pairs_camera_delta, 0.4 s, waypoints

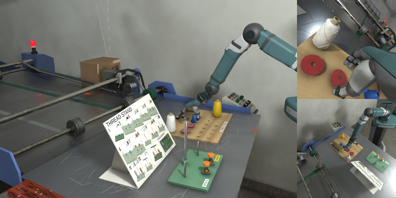R 242 117 1807, 1 94 35, -81 -19 55, 63, tips 15 8 124, 24 85 125, 6 86 125. Base. Camera 757, -2 -95 -32

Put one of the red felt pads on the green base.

position x=+0 y=-2 z=+12 rotation rx=-1.5 ry=+2.4 rz=+0.7 grip=-1 thumb thumb_x=+0 thumb_y=+0 thumb_z=+0 index index_x=+0 index_y=+0 index_z=+0 middle middle_x=+0 middle_y=+0 middle_z=+0 | base forward=-1 left=+0 turn_left=+0.0
